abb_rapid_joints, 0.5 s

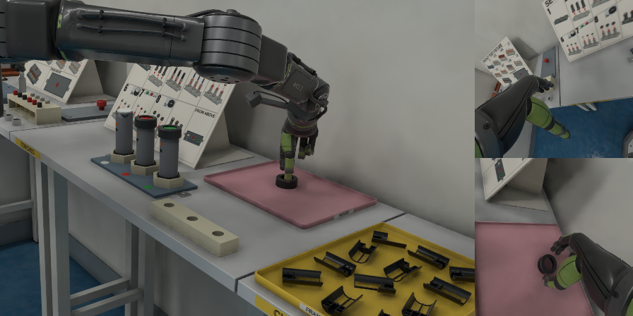R joints 89 69 -110 68 123 -39 -41, 539 -480 39, 0 0 -100, 91 41 0, 57, tips 15 11 124, 24 83 125, 6 83 125, -10 40 66, -22 39 59. L joints 87 67 -77 140 62 -86 72, 391 215 181, 0 -1 -100, -100 0 0, 96, tips 15 12 123, 21 -106 124, 4 -106 125, -13 -107 122, -28 -104 102. Torso joints 382. Base. Camera -523 -881 422, 85 42 -31, 46 -88 7
T_ROB_R: MoveAbsJ [88.9,68.6,-109.8,67.9,122.5,-39.5,-41.3], vmax, fine, tool0;
T_ROB_R: g_MoveTo 57.1;
T_ROB_R: Set_thumb [15.1,11.0,124.2];
T_ROB_R: Set_index [23.8,83.2,125.2];
T_ROB_R: Set_middle [6.4,83.0,125.5];
T_ROB_R: Set_ring [-10.2,40.0,66.3];
T_ROB_R: Set_little [-21.7,39.5,59.2];
T_ROB_L: MoveAbsJ [86.7,67.2,-76.9,140.0,61.6,-85.7,72.2], vmax, fine, tool0;
T_ROB_L: g_MoveTo 96.0;
T_ROB_L: Set_thumb [15.0,12.0,123.1];
T_ROB_L: Set_index [21.1,-105.7,124.2];
T_ROB_L: Set_middle [4.0,-106.2,125.3];
T_ROB_L: Set_ring [-12.6,-106.9,121.5];
T_ROB_L: Set_little [-28.1,-104.4,102.2];
Set_torso [381.8];
Set_base [0.0,0.0,0.0];

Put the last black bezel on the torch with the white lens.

T_ROB_R: MoveAbsJ [85.8,67.7,-108.7,66.7,124.2,-37.6,-43.8], vmax, fine, tool0;
T_ROB_R: g_MoveTo 51.4;
T_ROB_R: Set_thumb [15.1,16.5,124.3];
T_ROB_R: Set_index [23.8,80.3,125.2];
T_ROB_R: Set_middle [6.4,80.1,125.5];
T_ROB_R: Set_ring [-10.3,40.1,65.5];
T_ROB_R: Set_little [-21.7,39.6,58.9];
